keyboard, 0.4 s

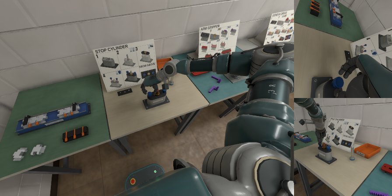R 15 544 423, 1 100 0, -98 1 20, 33, tips 15 23 124, 24 71 125, 6 71 125, -10 41 66, -22 39 60. Base. Head -20 55. Camera 672, 0 82 57, 100 0 0

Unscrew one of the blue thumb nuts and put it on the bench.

> e20
